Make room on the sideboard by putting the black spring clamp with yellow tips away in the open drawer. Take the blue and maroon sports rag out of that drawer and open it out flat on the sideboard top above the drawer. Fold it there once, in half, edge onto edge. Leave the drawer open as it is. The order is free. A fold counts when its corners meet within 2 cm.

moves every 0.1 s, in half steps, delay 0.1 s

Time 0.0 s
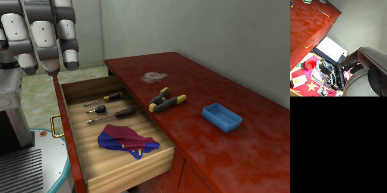C532 R470523321499600500547500412137t521485675i530648677m506649678r482650673l460647646e352450382

R497498500
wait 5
Ri501500500r500497501
Ri502500500m501500500r500465500l501486506
Ri503500500m502500500r501423476l505444506
Rm503500500r503418439l510414476
Rr503449431l508430440
Rr502485453l504468439
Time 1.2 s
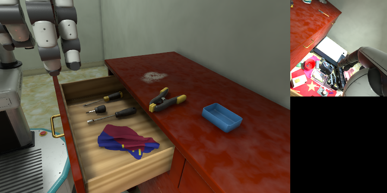C532 R470523321499600500547500412137t521484675i533648677m508649678r483571646l465586649e352450382

Rr501498483l501496464
Rl501500492
Ri501500500r500500497l501500497
Rr500500497l501501498
Rr500500497l501500498
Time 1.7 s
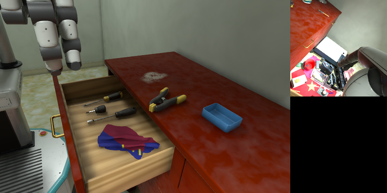C532 R470523321499600500547500412137t521484675i534648677m509649678r486556597l470555587e352450382

Rr500500497l500501498
hold
R502502504t500503501i500494501m500497500r500501498
R513514519502496501500t500509501i500488501m500491500
R527528537503490502500t500512501i500486500m500488500
R540538554505486504500t500512500i500489500m500488500
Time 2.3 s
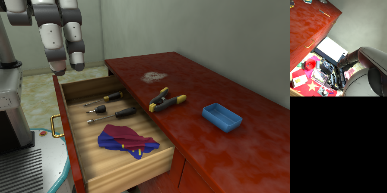C532 R472526324499600501549502413129t521491677i534638678m509643678r486557594l470555585e355450381

R549544565505484504500t500511500i500489500m500488500
R551550569505482504500t500512500i500488500m500488500
R550552571506482502500t500512500i500495500m500488500
R551552572506482502500t500505500i500495500m500495500
R553552573508482503500t500504500i500498500m500495500
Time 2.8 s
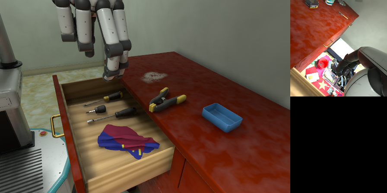C532 R486539343494600504562507422092t521510677i534623678m509623678r486557594l470555585e366453381

R553552573508482503500t500504500i500496500m500498500r500500499l500500499
R551550572507484500500t500515500i499492500m500493499r500500496l500501497
R554550572507484500500t500503500i500498500m500498500r500500499l501500500
R552546568507484500500t500497500i500502500m500501500r500500501
R540538554504486501500
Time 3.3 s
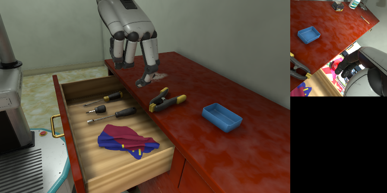C532 R501554363488599508573514433078t522518677i533617678m509618678r486557592l470556583e381458383

R524524538504492501500l500500501
R510510520504496498500i500501500
hold
hold
hold
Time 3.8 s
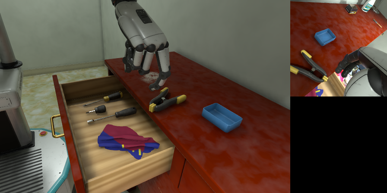C532 R505559370487599510577516438086t521513677i534620678m509621678r486557594l470556585e385460384

hold
hold
R498496499
R496496499
hold
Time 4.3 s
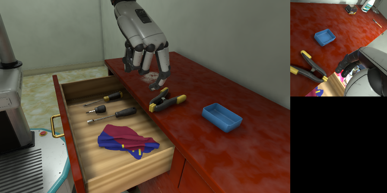C532 R505558370487599510577516438086t521513677i534620678m509621678r486557594l470556585e385460383

hold
hold
hold
hold
hold
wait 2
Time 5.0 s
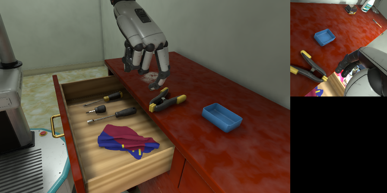C532 R505558370487599510577516438086t521513677i534620678m509621678r486557594l470556585e384460383

hold
hold
hold
hold
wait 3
R516512509497500498500
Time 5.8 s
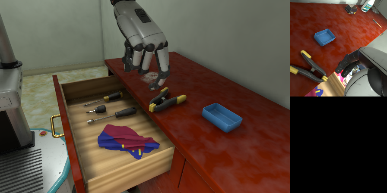C532 R505558370487599510577516438086t521513677i534620678m509621678r486557594l470556585e384460383

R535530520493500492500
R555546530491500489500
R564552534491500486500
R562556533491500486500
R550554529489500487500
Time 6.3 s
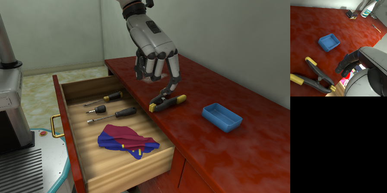C532 R518569376495600503578506437087t521513677i534620678m509621678r486557594l470556585e396468387

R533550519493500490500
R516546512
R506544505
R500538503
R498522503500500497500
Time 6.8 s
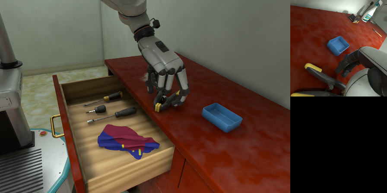C532 R525582379500600499578500437087t521513677i534620678m509621678r486557594l470556585e403473390

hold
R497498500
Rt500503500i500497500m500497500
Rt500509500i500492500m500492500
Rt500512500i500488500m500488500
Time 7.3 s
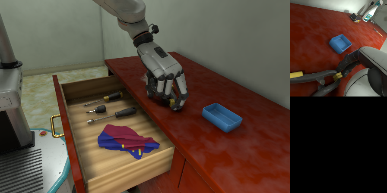C532 R525584380501600499578499437084t521514677i534619678m509619678r486557594l470556585e403473390

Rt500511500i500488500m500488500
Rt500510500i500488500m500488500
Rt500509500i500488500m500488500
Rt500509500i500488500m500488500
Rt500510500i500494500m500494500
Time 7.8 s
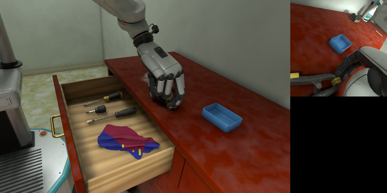C532 R525584380501600499578499437048t522531677i534599678m509599678r486557594l470556585e403473390

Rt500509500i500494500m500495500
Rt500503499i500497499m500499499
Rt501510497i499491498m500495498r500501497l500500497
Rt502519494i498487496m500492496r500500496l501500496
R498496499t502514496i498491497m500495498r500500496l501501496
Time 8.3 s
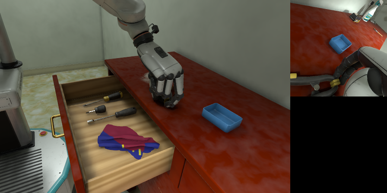C532 R525585380501600499578499437034t521538676i534594678m509591676r486557592l470556583e403473390

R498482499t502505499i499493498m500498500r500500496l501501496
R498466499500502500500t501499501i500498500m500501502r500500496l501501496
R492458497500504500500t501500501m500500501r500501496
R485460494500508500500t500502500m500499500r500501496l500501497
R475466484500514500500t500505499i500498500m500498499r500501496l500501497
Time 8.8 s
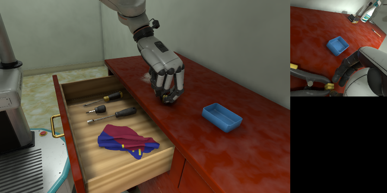C532 R524578379501600499576499435020t522546674i533587676m509588676r486557586l470557577e400471390

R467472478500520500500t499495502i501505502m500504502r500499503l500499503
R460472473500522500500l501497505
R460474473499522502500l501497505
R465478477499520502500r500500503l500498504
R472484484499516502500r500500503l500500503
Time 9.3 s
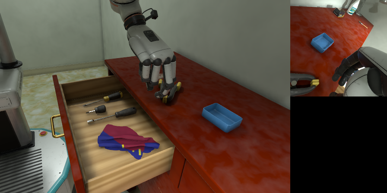C532 R515571373501600499563498423028t521542676i534591678m509591678r487556588l470555581e393466389

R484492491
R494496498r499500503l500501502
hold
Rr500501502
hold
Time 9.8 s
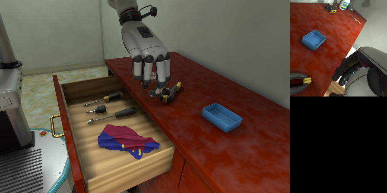C532 R513569371501600499559498419028t521542676i534591678m509591678r486556593l470555584e393465389

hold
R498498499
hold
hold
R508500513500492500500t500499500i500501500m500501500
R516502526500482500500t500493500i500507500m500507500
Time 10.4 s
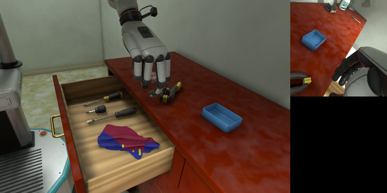C532 R513569371500600498560499420028t521542676i534591678m509591678r486557593l470555584e393465389

R523504537500474500500t500487500i500512500m500512500
R527506542501468498500t500484500i500516500m500516500
R530506544501466498500t500483500i500517500m500517500
R530506547501464498500t500483500i500517500m500517500
R529506546501464498500t500486500i500513500m500513500
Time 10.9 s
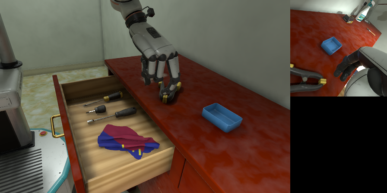C532 R520571382500600498579499439069t521522676i534612678m509612678r486557593l470555584e395467390

R530506544501466498500
R531506545501466498500
R530508544501468498500
R524512535502472497500
R517522527504480498500
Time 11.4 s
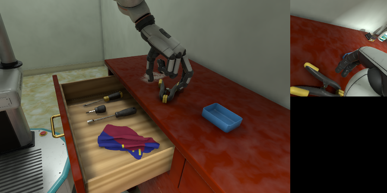C532 R529574395500600498594499467090t521511676i534622678m509622678r486557593l470555584e400471391

R508530516503490500500
R501538506501496498500
R497538500
R497534500
R497520500
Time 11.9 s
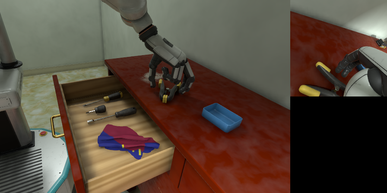C532 R531582398501600499597499474090t521511676i534622678m509622678r486557593l470555584e403474392

hold
R498500499
Rt501505500i500498500m500497500
Rt501511500i500492500m500492500
Rt501514500i500489500m500488500
Rt500513500i500489500m500488500
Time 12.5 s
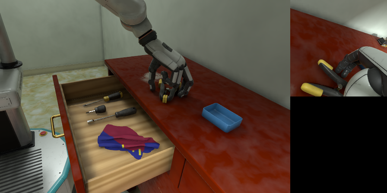C532 R531585398501600499597499474080t521516676i534617678m509616678r486557593l470555584e404474392

Rt500511500i500488500m500488500
Rt500510500i500487500m500488500
Rt500509500i500487500m500489500
Rt500499500i500498500m500499500
Rt501509498i499496498m500498498r499500499l500501499
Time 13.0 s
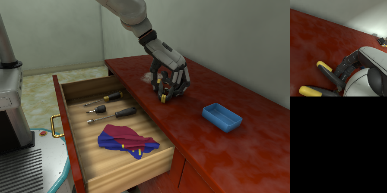C532 R531584398501600500597499474056t521524677i534602679m509600679r486557593l470555584e404474392

Rt501519497i498492498m500494497r499500496l501501496
Rt502527495i498488497m500490496
Rm500490497r500500496l501501496
Rt502527495i499486497m500488497r500501496l501501497
Rr500501496l501501497
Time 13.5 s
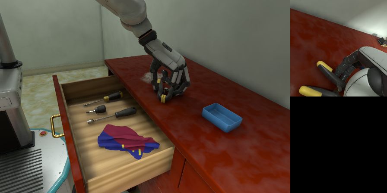C532 R531585398501600500597499474054t521526676i533601678m509600677r486558588l470557579e404474392

Rt502526495r500501496l500501497
R498498499r500501496l500501497
R498486499
R498472499r500501496l500501497
R496462495501502498500
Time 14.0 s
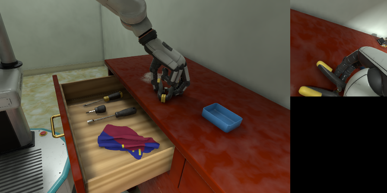C532 R531582398501600499597499474054t521526676i534601678m509600678r486559582l469559575e403474392

R490460490500506500500
R480464480500510500500t502527495r499502498l500500499
R474466471500516500500
R470474466500518500500
R474480471499516502500
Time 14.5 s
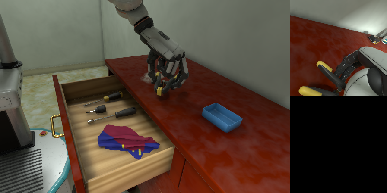C532 R527574393502600500594498465054t521526677i534601678m509600678r485560579l469559573e398469391

R483488483
hold
R498498499
hold
R497498498500502500500
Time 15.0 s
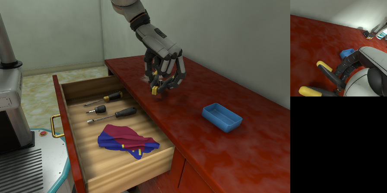C532 R524572390501600499592499460054t521526677i534601678m509600678r485561579l469559573e395467390

R485498487500510500500
R470498476500518500500
R459500465500526500500
R452502457500532500500
R449504455500536500500
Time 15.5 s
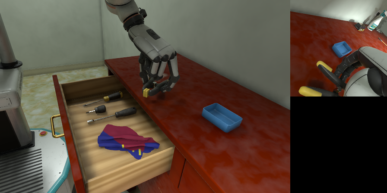C532 R516573382501600500582499443054t521526677i534601678m509600678r485561579l469559573e391464389

R447504457499536502500
R447502457499536502500
R447502457499536502500
R447504457498534503500
R449506455498534503500
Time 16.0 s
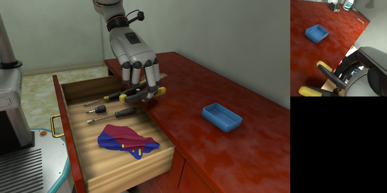C532 R502574370501600499559499419054t521526677i534601678m509600678r485561579l469559573e386461388

R450504453499536502500
R450504453499536502500
R450508456499536502500t503527495m499489497
R454514461498536503500
R462520467498536503500
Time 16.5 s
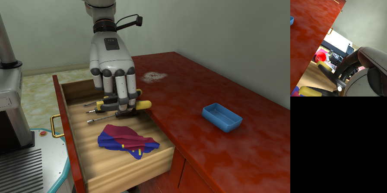C532 R489576358501600499528498404054t521526677i534601678m509600678r485561579l469559573e385460386

R472526474500536503500
R478538479500536503500
R483546485499536502500
R489554492499536502500
R494556495500534500500
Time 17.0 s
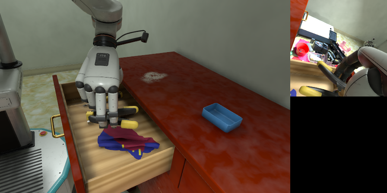C532 R484587353500600499494499400054t521526677i534601678m509600678r485561579l469559573e394466386

R492560497500534500500
R492560497499534502500
R492560497500534500500
R494558495500534500500
R494556495500534500500
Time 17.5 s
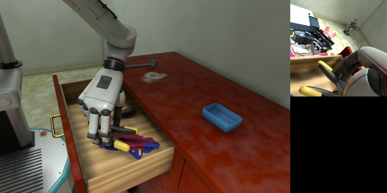C532 R482604352499600498462498407054t521526677i534601678m509600678r485561579l469559573e408478385

R495556496502534501500
R498552496501530498500
R498546496501524498500
R497540498500516500500
R497534498500508500500
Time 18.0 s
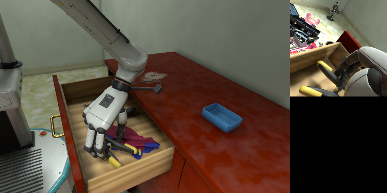C532 R482617351499600499441498420054t521526677i534601678m509600678r485561579l469559573e416489384

R497532500
R497530500
R497532500
R500526500
R499516502
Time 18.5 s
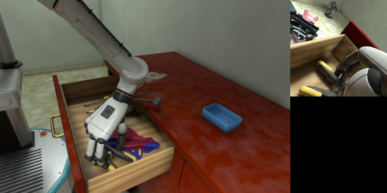C532 R481628351498600499439498421054t521526677i534601678m509600678r485561579l469559573e420496383

hold
hold
hold
Rt501513498i499493499m500494498
Rt500499500i500499500m500499500
Ri500501500m500501500
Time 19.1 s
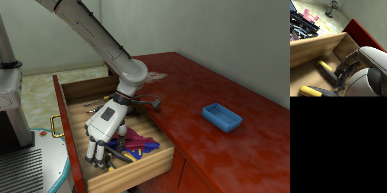C532 R481628351499600499439499421056t522524677i534602678m509600678r485561579l469559573e420496383

Rt500499500i500502500m500502500
Rt500499500i500502500m500502500
Rt500498500i500503500m500503500
Rt500492500i500509500m500510500r500500504l501498503
Rt500491500m500510500r500498505l501497505
Rt500492500r500497510l501498508
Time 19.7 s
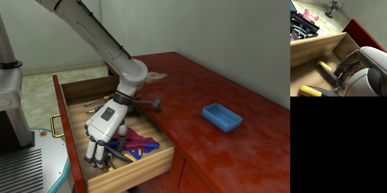C532 R481628351499600499439498421068t522520677i534609678m509609678r485560582l469558574e420496383

Rl501499505
R498486499r500500505
R498460499r500500503l501500502
R497438500t500508500i500494500m500494500r500499504l501499504
R496428502500498500500t500513500i500488500m500488500r500499503
